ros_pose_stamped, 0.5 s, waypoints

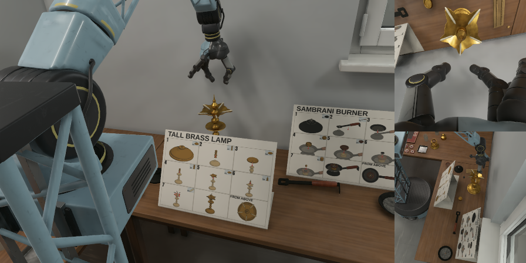R 875 -132 380, 17 -7 -98, 34 94 0, 43, tips 0 -34 176, 30 124 157, 0 32 179, -30 125 157. Camera -279 -336 805, 83 23 -50, 22 -97 -7
pose: {position: {x: 0.8746, y: -0.1319, z: 0.3802}, orientation: {x: 0.173, y: 0.980, z: -0.017, w: 0.091}}
gripper: {position: 0.0435}
thumb: {thumb_x: 0.0000, thumb_y: -0.0343, thumb_z: 0.1764}
index: {index_x: 0.0303, index_y: 0.1245, index_z: 0.1569}
middle: {middle_x: 0.0000, middle_y: 0.0325, middle_z: 0.1785}
ring: {ring_x: -0.0303, ring_y: 0.1251, ring_z: 0.1565}

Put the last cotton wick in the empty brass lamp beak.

pose: {position: {x: 0.7996, y: -0.1095, z: 0.4144}, orientation: {x: 0.174, y: 0.983, z: -0.013, w: 0.058}}
gripper: {position: 0.0855}
thumb: {thumb_x: 0.0000, thumb_y: -0.0565, thumb_z: 0.1762}
index: {index_x: 0.0303, index_y: 0.1239, index_z: 0.1574}
middle: {middle_x: 0.0000, middle_y: 0.0543, middle_z: 0.1784}
ring: {ring_x: -0.0303, ring_y: 0.1256, ring_z: 0.1567}
